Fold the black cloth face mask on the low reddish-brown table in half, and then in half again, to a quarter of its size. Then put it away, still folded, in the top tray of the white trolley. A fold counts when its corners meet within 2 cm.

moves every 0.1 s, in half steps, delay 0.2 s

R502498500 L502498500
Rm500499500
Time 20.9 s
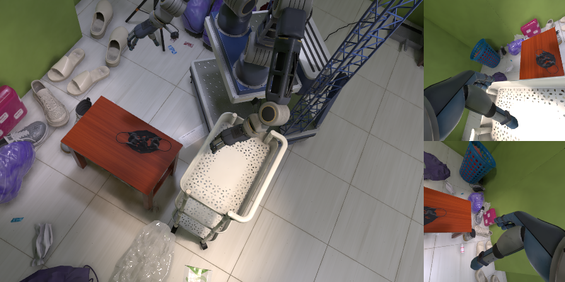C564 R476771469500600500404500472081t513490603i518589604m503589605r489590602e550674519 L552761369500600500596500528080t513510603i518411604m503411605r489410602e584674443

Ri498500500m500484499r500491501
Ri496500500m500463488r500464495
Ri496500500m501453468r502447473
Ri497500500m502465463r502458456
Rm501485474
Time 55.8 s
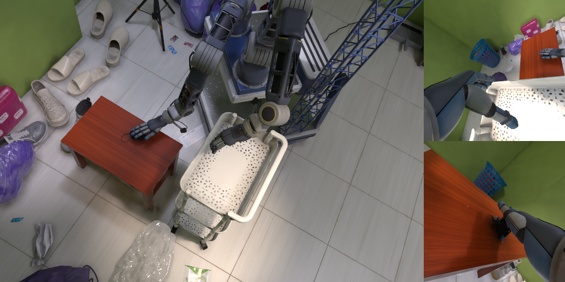C564 R484873422470593480414464464025t546587562i523620581m503629586r485621582e533760451 L552761369500600500596500528080t513510603i518411604m503411605r489410602e584674443

R483522504
R489522502
R494516501
R496510501
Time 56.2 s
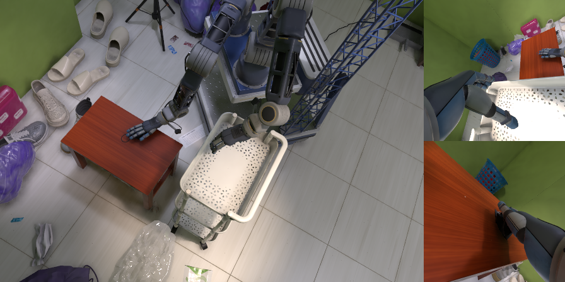C564 R479878423470593480414464464025t546587562i523620581m503629586r485621582e531766453 L552761369500600500596500528080t513510603i518411604m503411605r489410602e584674443

R498506501
hold
hold
hold
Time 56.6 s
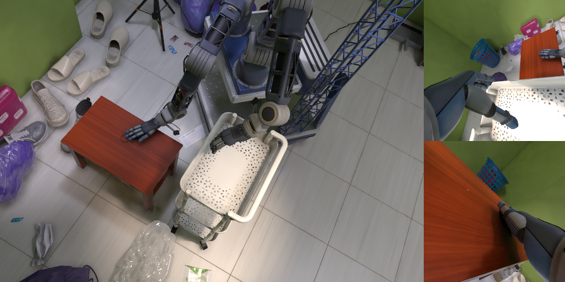C564 R478881423470593480414464464025t546587562i523620581m503629585r485621582e530768453 L552761369500600500596500528080t513510603i518411604m503411605r489410602e584674443

R502498500500502500500
hold
hold
hold
hold
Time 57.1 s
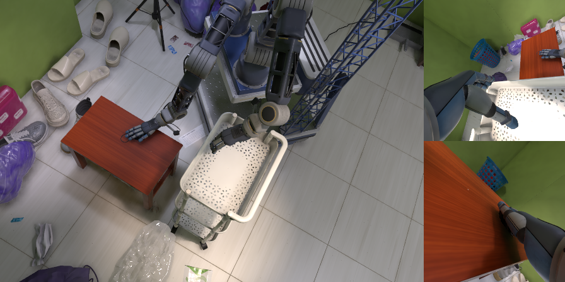C564 R478881423470593480414464465025t546587562i523620581m503629585r485621582e530768453 L552761369500600500596500528080t513510603i518411604m503411605r489410602e584674443

R500502500
R500504500
R501504502
R501504502
Rm500499501
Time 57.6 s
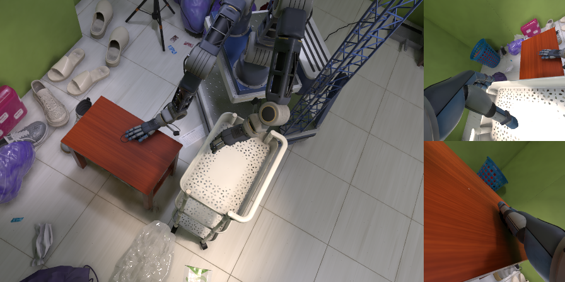C564 R478882423469593480414464465026t546587562i523621581m504629585r486622581e531769453 L552761369500600500596500528080t513510603i518411604m503411605r489410602e584674443

R502502500r499499502
R502504500m500498502
Rr499498503
R502504500m500498503
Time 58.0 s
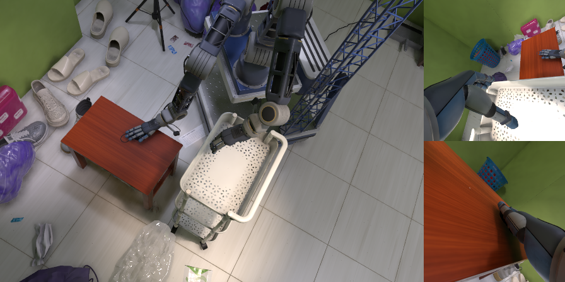C564 R478882423469593480414463465026t546587562i523621580m504630584r485624580e531770453 L552761369500600500596500528080t513510603i518411604m503411605r489410602e584674443

Rr499497504
Ri500498502
Rm500497504
Rr500496503
R501504502
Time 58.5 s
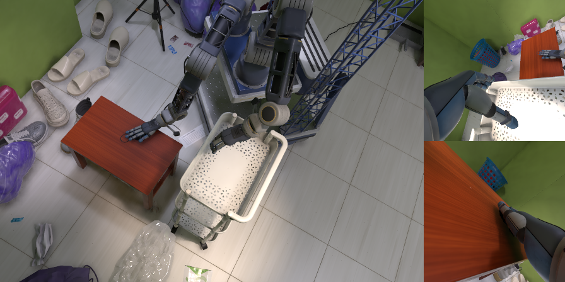C564 R478882423468593480414463465026t546587562i523620581m504630584r485623580e531770453 L552761369500600500596500528080t513510603i518411604m503411605r489410602e584674443

Ri499499501m500496504
R502494500500500500500r500496504
R502486500500500498500m499496503
R501478502i500501500
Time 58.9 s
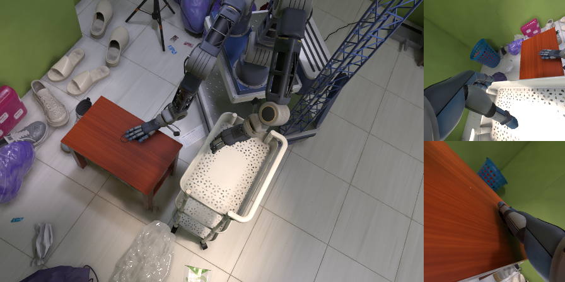C564 R478882423468593480414463465025t546587562i522620582m504630585r485622580e531770453 L552761369500600500596500528080t513510603i518411604m503411605r489410602e584674443

R500464502499500496500r500500501
R498454500m500501499r500502499
R496452499i501501499
R494456501502496500500i501501498m500502499r500501499
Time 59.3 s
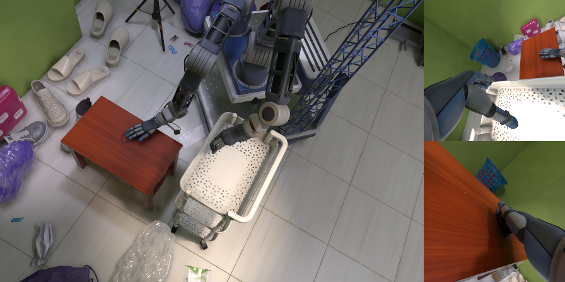C564 R478876423470593480414464465024t546587562i522621582m503626588r485620584e530762453 L552761369500600500596500528080t513510603i518411604m503411605r489410602e584674443

R490464500507484498500m500502499r500501499
R488470499510472494500m500501499
R488474499510468492500i500501499
R488476499512468493500
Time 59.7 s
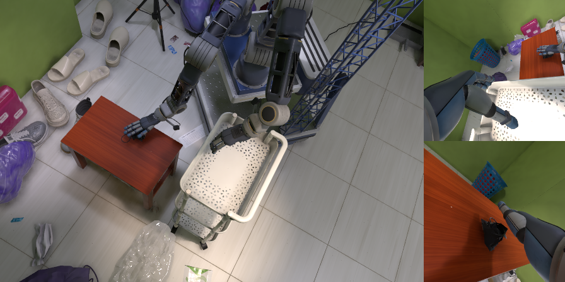C564 R477868423473594480416467456025t546587562i523620582m503629586r485622582e527753455 L552761369500600500596500528080t513510603i518411604m503411605r489410602e584674443

R486478499512466493500
R486478499510466492500i500501498
R485478501510468492500
R486476499512468493500
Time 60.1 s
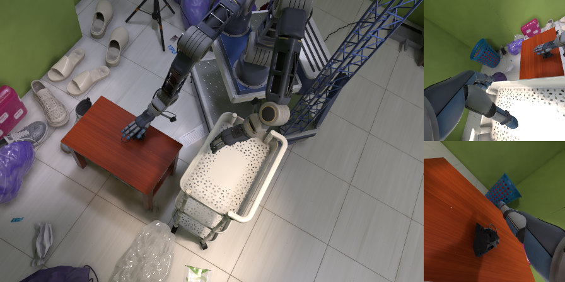C564 R474863422483597483429476434025t546587562i523621581m503628586r485622582e519746461 L552761369500600500596500528080t513510603i518411604m503411605r489410602e584674443

R486476499512466493500i500501499
R486476499510466492500i500502498
R486478499510468492500i500501498
R486478499510468492500i500502498
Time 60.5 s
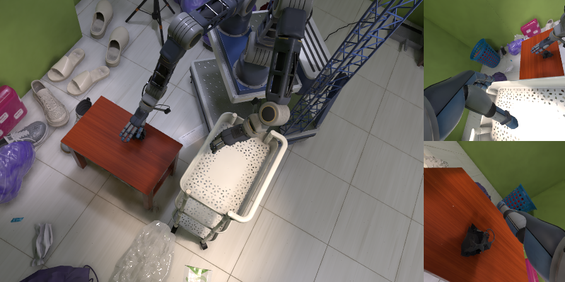C564 R471859422492599489447486416025t546587562i522620582m503628586r485622582e509740470 L552761369500600500596500528080t513510603i518411604m503411605r489410602e584674443

R488480497510466492500
R492484498512468493500i500501498
R498492500510474492500i500501498
R489484502505484497500
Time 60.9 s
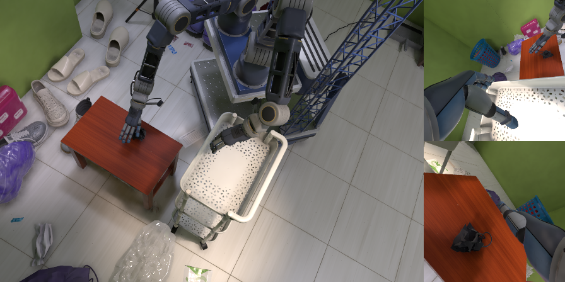C564 R469855422500600497469497405025t546587562i522621581m503628586r485622582e496740486 L552761369500600500596500528080t513510603i518411604m503411605r489410602e584674443

R483480502500492502500i500501499
R494490499i500502498
R502498499i500501498
Ri500502498
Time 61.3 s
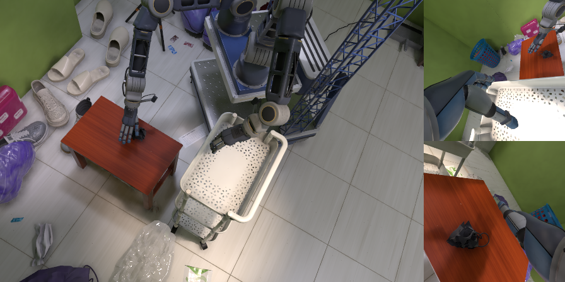C564 R466852422501600500479500402025t546587562i522620582m503628586r485622582e485749503 L552761369500600500596500528080t513510603i518411604m503411605r489410602e584674443

hold
Ri500501498
R504500501i500501498
hold
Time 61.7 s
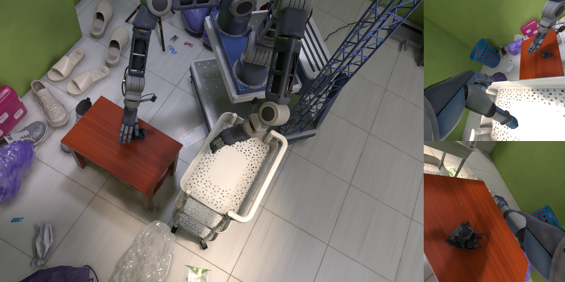C564 R466852422501600500479500402025t546587562i522621582m503628586r485622582e485749503 L552761369500600500596500528080t513510603i518411604m503411605r489410602e584674443

Ri500501499
R502498500i501502498
hold
Ri500502498
R514508503496500499500
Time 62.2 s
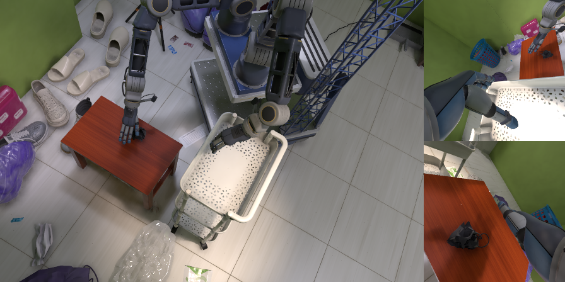C564 R467852422501600500479500402025t546587562i522621582m503628586r485622582e486748503 L552761369500600500596500528080t513510603i518411604m503411605r489410602e584674443

R525516508490498500500
R530518511485498501500
R541528518479498501500i500499500
R557542526471496501500i500499501
